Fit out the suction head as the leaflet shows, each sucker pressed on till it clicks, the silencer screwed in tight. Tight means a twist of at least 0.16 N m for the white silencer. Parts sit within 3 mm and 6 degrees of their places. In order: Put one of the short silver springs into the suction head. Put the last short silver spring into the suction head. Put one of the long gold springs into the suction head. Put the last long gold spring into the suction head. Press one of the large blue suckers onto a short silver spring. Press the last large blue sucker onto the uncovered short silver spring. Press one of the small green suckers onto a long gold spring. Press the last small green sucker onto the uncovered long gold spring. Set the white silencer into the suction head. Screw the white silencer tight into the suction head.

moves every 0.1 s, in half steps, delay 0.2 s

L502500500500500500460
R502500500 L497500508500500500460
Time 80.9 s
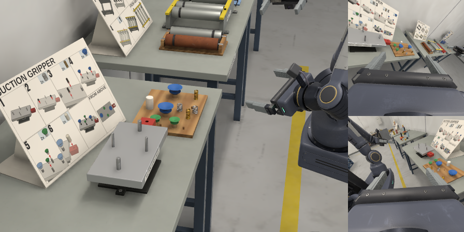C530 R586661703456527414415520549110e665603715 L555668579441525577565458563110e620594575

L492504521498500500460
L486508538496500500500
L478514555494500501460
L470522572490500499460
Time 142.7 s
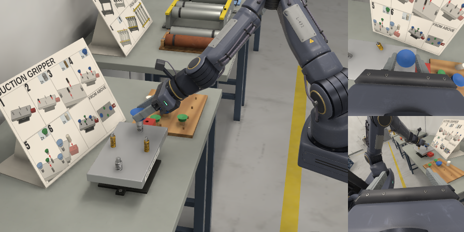C530 R586661704456527414415520549110e665603714 L473705612423562512516500599050e569622642

L502496500502500496500
L502494500
hold
hold
L502498500500500500500
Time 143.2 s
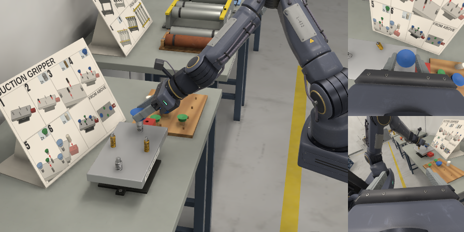C530 R585661703456527414415520549110e665603714 L473705612424564512516500599050e569621641

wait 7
L502498500500500500512
hold
hold
hold
hold
L502500496
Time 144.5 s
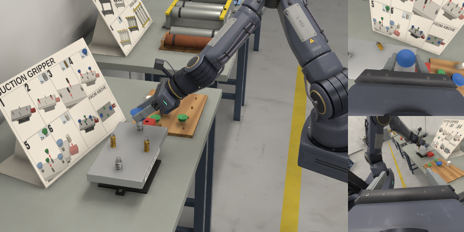C530 R585661703456527414415520549110e665603714 L473705612424564512516500599057e569621641

L502500496
L502488498
L502470500
L510460515500504500500
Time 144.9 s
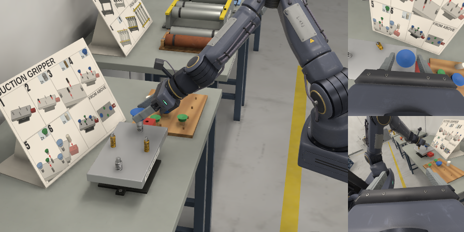C530 R585661704456527414415520549110e665603714 L473705612424564512516500599062e569620640

L521460540500508500500
L530474567502514500500e549478504
L538496586500520500504e545498523
L542514598500522500500e540510533
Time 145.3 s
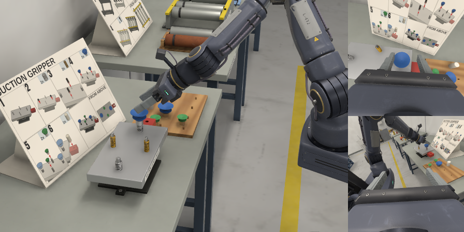C530 R586661703456527414415520549110e665603714 L476697618425564516520500598062e578613638

L542526598500522500500e533520538
L540534596500524500500e527528543
L538542596500524500500e524536546
L535548593500522500500e518542546
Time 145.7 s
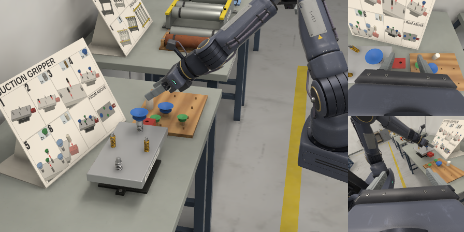C530 R586661704456527414415520549110e665603714 L485701639428564528536500593066e586617646

L531554589502522500500e509548545
L523558578502520500500e501554544
L513558557500514500500e494554537
L504550538500510500500e491548529
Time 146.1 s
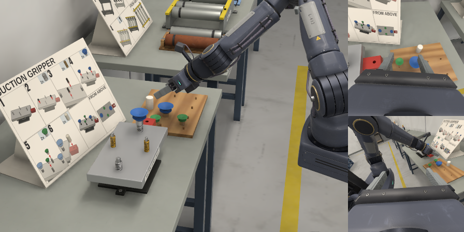C530 R586661704456527414415520549110e665603714 L492712660434564540551500586066e589628656

L500538516e490538519
L499520506e493522511
L500506500
hold
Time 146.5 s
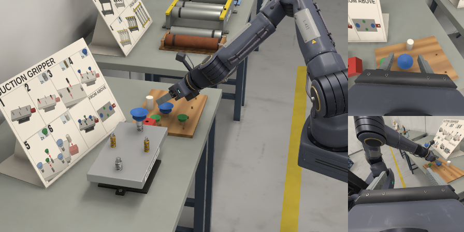C530 R586661704456527414415520549110e665603714 L492722667436564543556500583066e587636661

hold
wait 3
L500498496
hold
hold
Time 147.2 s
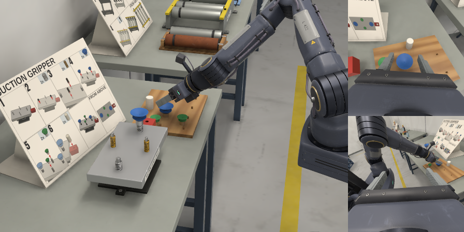C530 R586661704456527414415520549110e665603714 L492723667436564543556500583066e587636661

L500500498
L500508496
L500516496
L500522496
L500524498
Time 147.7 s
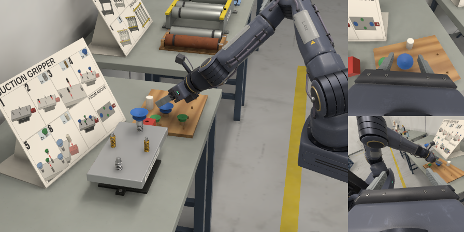C530 R586661704456527414415520549110e665603714 L492724667436564543556500583066e586637662

L500522498
L500516498
hold
hold
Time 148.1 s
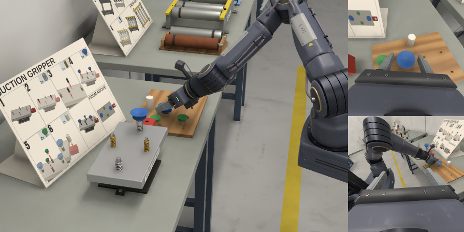C530 R586661704456527414415520549110e665603714 L492729667436564543556500583066e585642663

hold
L502498498500500500468
hold
hold
hold
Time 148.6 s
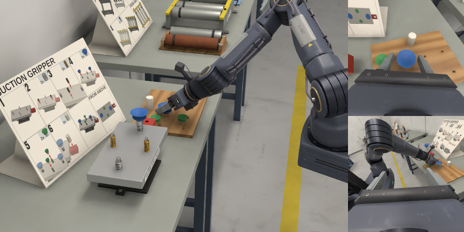C530 R586661704456527414415520549110e665603714 L492730667436564543556500583066e585642663

L500500498
hold
hold
L500500498
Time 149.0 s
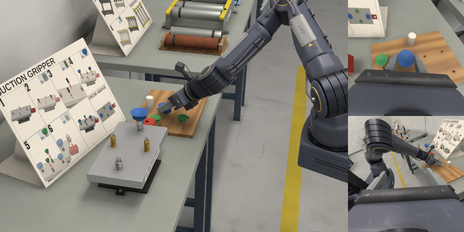C530 R586661704456527414415520549110e665603714 L492729667436564543556500583040e585642663

hold
L500500498500500500493
L500500498500500500504
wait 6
L500484498
L500466498e507474489
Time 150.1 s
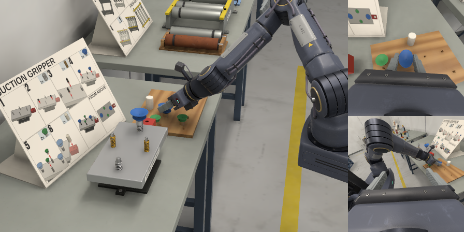C530 R586661704456527414415520549110e665603714 L492729667436564543556500583038e585642663

L499444494500498500500e512454478
L499426488500496500500e516436466
L492414471502490500500e515424454
L486410447500484500500e510420444
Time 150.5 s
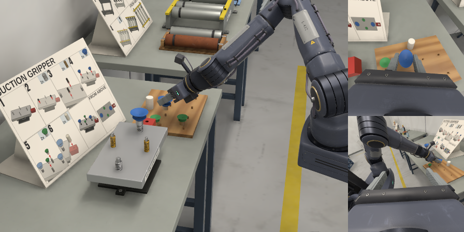C530 R586661704456527414415520549110e665603714 L491719666436564542555500584038e588632659

L477422428500480500500e501430441
L474436416500478500500e493444442
L473448407500478500500e488454447
L472452397500476500500e484460450
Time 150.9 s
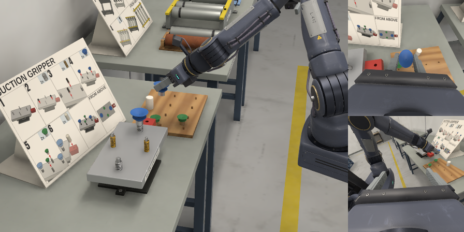C530 R586661704456527414415520549110e665603714 L487702652431564533543500590038e588617646

L470464397500476500500e479472456
L469470395500478500500e475478459
L469476393500478500500
L469480393500476500500
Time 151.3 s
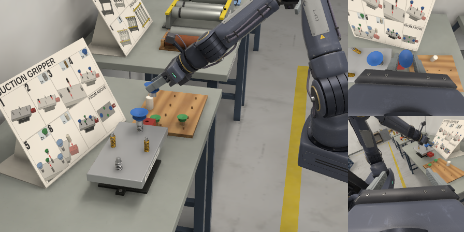C530 R586661704456527414415520549110e665603714 L480693629426564520527500596038e584609636

L469484391500476500500
L471488389500476500500e462500472
L471492389500478502500e459506479
L471496395500478502500e455508477
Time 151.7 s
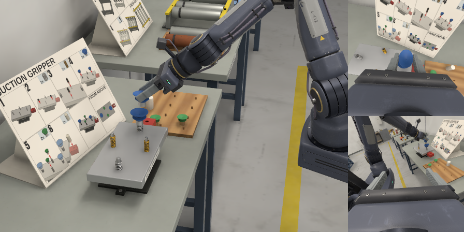C530 R586661704456527414415520549110e665603714 L473690605424565507509500600038e577607627

L471500389500476500500e451512474
L471506393500478500500e449518476
L471512395500480500500e445524476
L474520398500480500500
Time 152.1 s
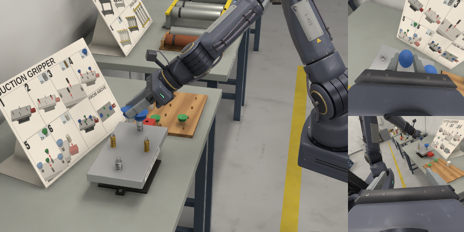C530 R585661703456527414415520549110e665603714 L467691582424564494492499600038e566610622

L478530414498486500500
L484536435498492502500
L494536464
L501528490
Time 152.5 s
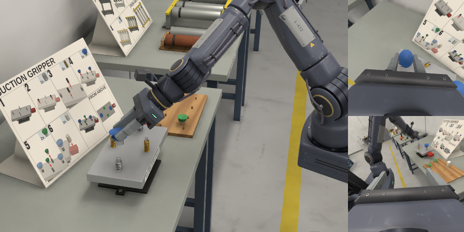C530 R585661703456527414415520549110e665603714 L461697563425564486482500598038e554617616

L502516500500500500500
L502504500500500500490
L502498500500500500490e498504504
L502498500500500500490e498504504
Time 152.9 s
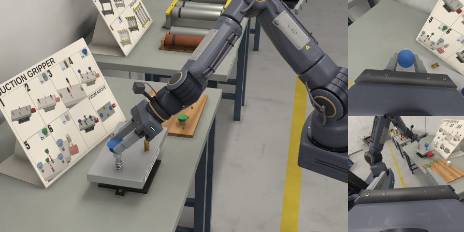C530 R585661703456527414415520549110e665603714 L461701562424564486481500598043e550620617

Le498502502
hold
hold
hold
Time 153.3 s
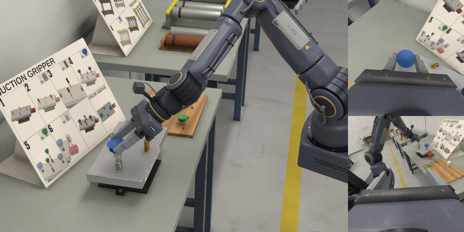C530 R585661703456527414415520549110e665603714 L461701562424564486481500598048e550620617

hold
hold
hold
L504498502
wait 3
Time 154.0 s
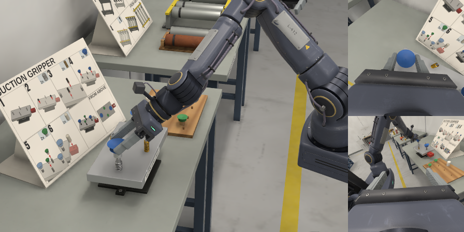C530 R585661703456527414415520549110e665603714 L461701563424564486481500598050e551620618

hold
L502500500
L504504500
L504508500
L502510498
L502510498
L502510500
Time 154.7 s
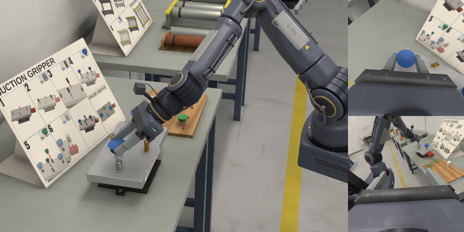C530 R585661703456527414415520549110e665603714 L461703563424564486481500598050e550621618

L502510500
L502510500
L502510500
L502514500
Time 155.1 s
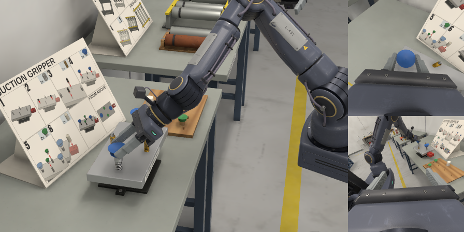C530 R585661703456527414415520549110e665603714 L461705562424564485481500598050e548623619

L502520500502500498500
L502524500
L500500498500500500500
L502500500502500498500
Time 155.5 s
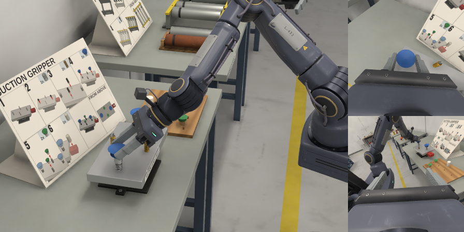C530 R586661704456527414415520549110e665603715 L461705562423563485481500598050e548624620

hold
hold
hold
hold
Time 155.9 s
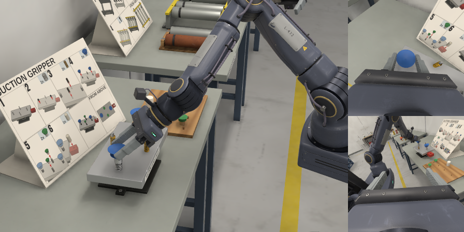C530 R585661703456527414415520549110e665603714 L461705562424563485481500598050e548623619

L502500500502500498500
L502498502
L504494502
hold
hold
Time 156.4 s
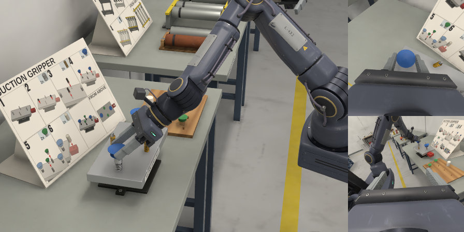C530 R585661703456527414415520549110e665603714 L461705562424564485481500598050e549623619

hold
L504498500500500500500
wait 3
L502498500
hold
hold
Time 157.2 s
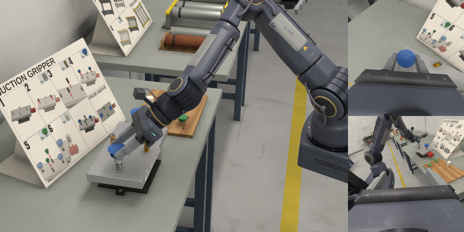C530 R585661703456527414415520549110e665603714 L461705562425564485481500598050e548622618

hold
L502498500500500500512
hold
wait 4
L502494498
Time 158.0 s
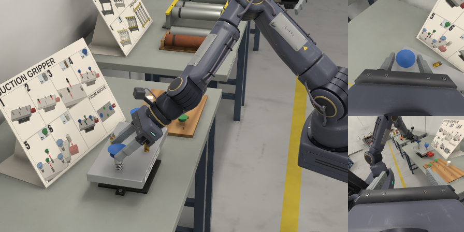C530 R585661703456527414415520549110e665603714 L461705563425564485481500598062e549622618

L502480500
L504466504502502500500
L512454517502504500500
L522448534500508500500
L534460562500514500500e556462515
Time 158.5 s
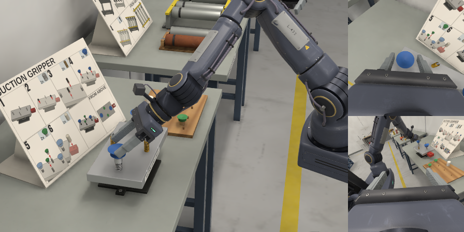C530 R585661703456527414415520549110e665603714 L462700563425564486482500598062e553616616

L544476583500520502486e558470527
L547494593500522502500e552480532
L550506595500524500500e546488535
L547514593500524500500e539496540
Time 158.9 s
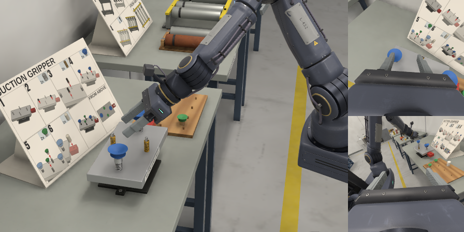C530 R585661703456527414415520549110e665603715 L469693578423564495494500600062e566609620

L547518593500524500500e535502542
L547522591500524500500e533508544
L549526593502524500500
L549528591502524500500
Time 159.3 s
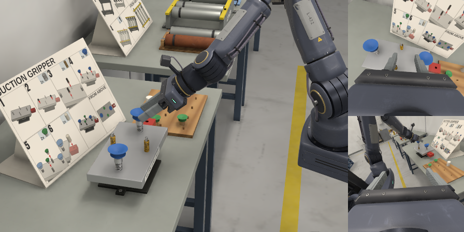C530 R585661703456527414415520549110e665603715 L480696599423564509512500599048e574609630

L547530589500524502500
L545532589500522502500e526528553
L545534591502524500500e528530551
L547536587502524500500e526530545
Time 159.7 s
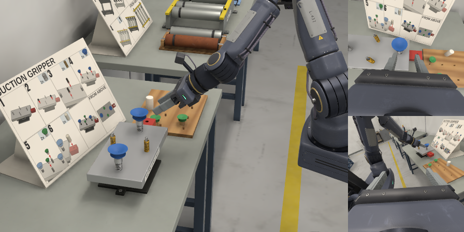C530 R586661703456527414415520549110e665603714 L490703619426563523529500596048e581613640

L544538585500524500500e525532543
L542540584500522500500e524536546
L540544580500520500500
L532542569502514500500
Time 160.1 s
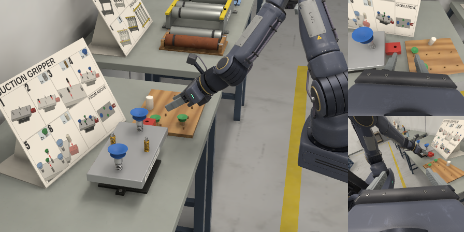C530 R586661704456527414415520549110e665603714 L499711638431563535545500589048e587621650

L522538554502510500500
L512532531
L504526514
L500514504
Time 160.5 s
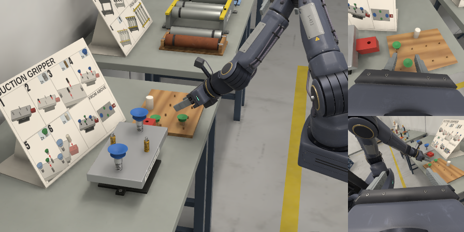C530 R586661704456527414415520549110e665603715 L505720652434563542554499584048e590628657

hold
hold
hold
hold
hold
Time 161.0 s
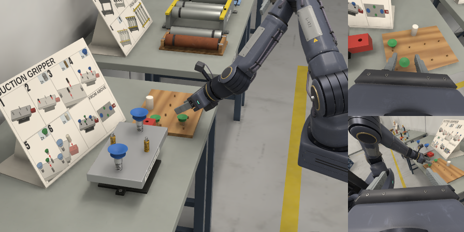C530 R586661704456527414415520549110e665603714 L506723654434563542554499584048e590630658

L500498496
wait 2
L500500498
L500510498
L500520496
L500530496498500502500e495540523
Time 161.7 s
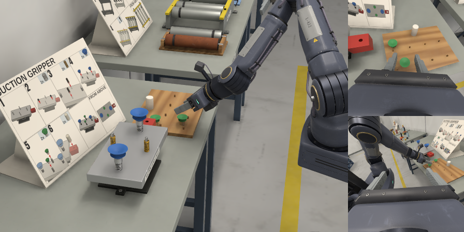C530 R586661704456527414415520549110e665603715 L505723653434563542554499584048e589631659

L500536496e495546525
L502530498
L502520498
L502510498
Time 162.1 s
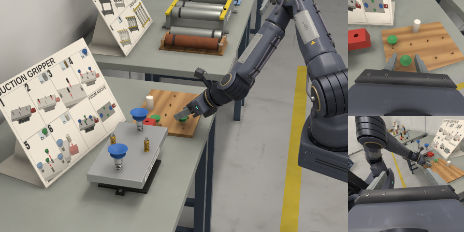C530 R586661704456527414415520549110e665603714 L505730653434563542554501584048e588639663

hold
L500500498
L500498498500500500472
hold
hold
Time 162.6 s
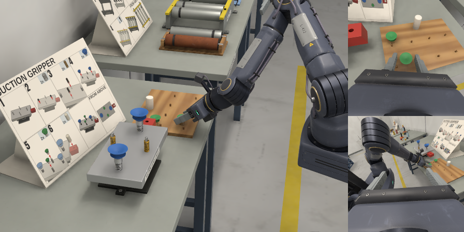C530 R586661704456527414415520549110e665603714 L505732653434562541554501584048e587640663

hold
hold
hold
hold
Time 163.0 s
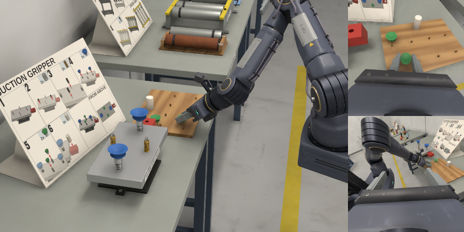C530 R586661704456527414415520549110e665603714 L505732653434562541554501584025e587640663

hold
L500486498502500500494
L500468496502498500500
L497448492500496500500
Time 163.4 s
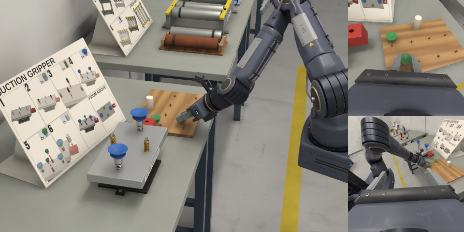C530 R586661704456527414415520549110e665603714 L505731653434562542554500584024e587639663

L492430487500494500500e522434465
L481418472500488500500e519424453
L469412457500482500500e513420440
L457420445500480500500
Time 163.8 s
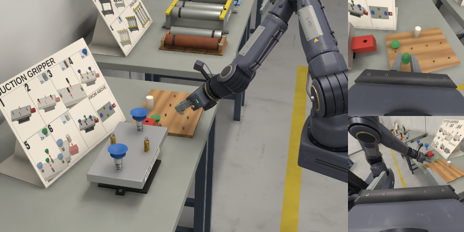C530 R586661704456527414415520549110e665603714 L503717650432562538549500587023e591625655

L450430435500480500500
L443440426500480500500
L440450422500480500500
L438456419500480500500
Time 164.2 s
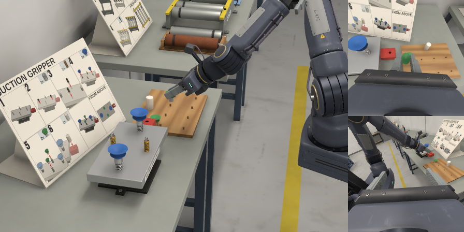C530 R586661704456527414415520549110e665603715 L492701637427563528535500593023e588611640

L438464417500480502500e460482448
L438472417500480502500e457492457
L436478417500480500500e452494453
L436484415500480500500e448500454
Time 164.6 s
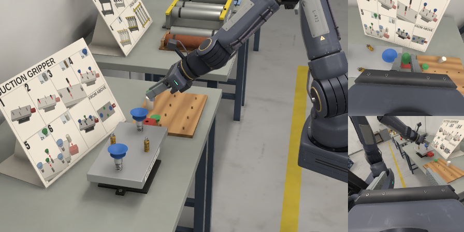C530 R586661704456527414415520549110e665603714 L478694619424562516521500598023e580606627

L435490411500480500500e445508458
L438500415500482500500e442518471
L440510420500482502500e439526479
L450526433500488502500e439536495
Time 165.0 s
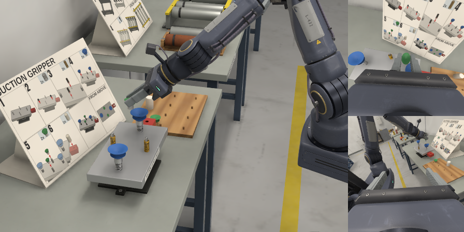C530 R585661703456527414415520549110e665603714 L464692601422563505506500600023e568607618

L464536452500494500500e447542508
L483536478500498500500
L497530492
L504514500
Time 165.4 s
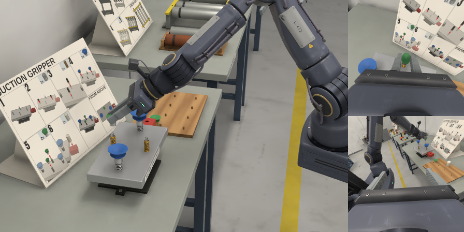C530 R585661703456527414415520549110e665603714 L455699590422563500500500600023e557615618

hold
hold
hold
hold
hold
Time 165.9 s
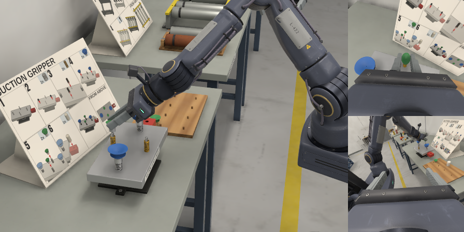C530 R585661703456527414415520549110e665603714 L455701590422563500500500600023e555616619

L502500500
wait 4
L502500500
L502504500
L502508498
L502508498
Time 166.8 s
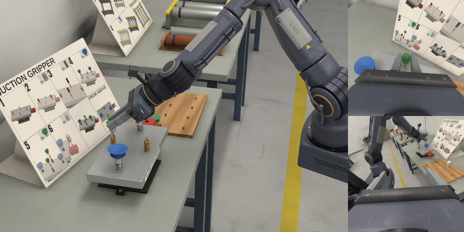C530 R585661703456527414415520549110e665603714 L455701590422563500500500600023e555617620

L502510498
L502512500
L502516500
L502520500
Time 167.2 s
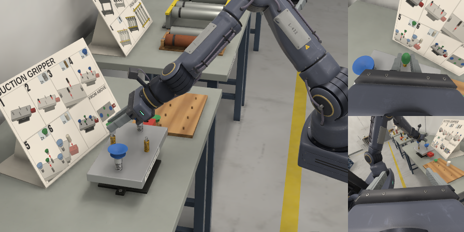C530 R586661703456527414415520549110e665603714 L455703590421562500500500600023e554618621

L502526500
L502530498
L500500498500500498500
L502496498500500498490
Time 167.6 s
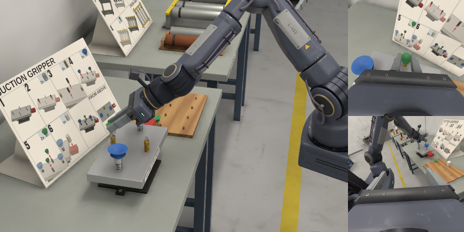C530 R586661704456527414415520549110e665603715 L455703590420561500500500600026e553620623

L502494498500500498490
hold
hold
hold
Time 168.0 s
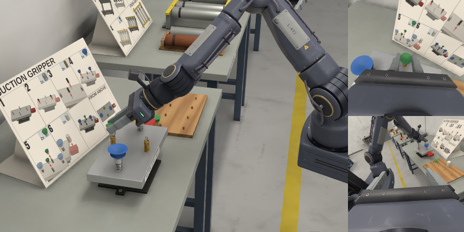C530 R585661703456527414415520549110e665603714 L455703590421562500500500600031e554619621

L502494500500500498500
L504492500
hold
L502498500
